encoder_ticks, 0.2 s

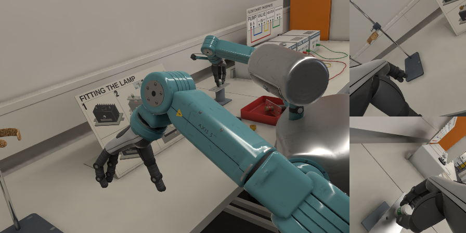R joints 144 65 -112 69 61 -110 90, 517 -627 101, 0 0 -100, -17 -98 0, 15, tips 16 32 124, 24 62 126, 7 61 125. L joints 38 119 18 107 117 -81 23, 429 398 232, 0 0 -100, -100 0 0, 96, tips 15 12 123, 21 -106 124, 4 -106 125. Torso joints 140. Base. Camera 112 894 603, 36 -85 -39, -93 -35 -10
3681,2790,773,2831,2740,798,3068,15,16,32,124,24,62,126,7,61,125,2481,3407,2247,3261,3378,1121,2313,96,15,12,123,21,-106,124,4,-106,125,140,0,0,2048

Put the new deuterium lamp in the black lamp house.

3690,2777,779,2810,2736,789,3050,0,17,42,122,23,57,124,6,57,123,2482,3406,2247,3261,3378,1121,2313,96,15,12,123,21,-106,124,4,-106,125,140,0,0,2048
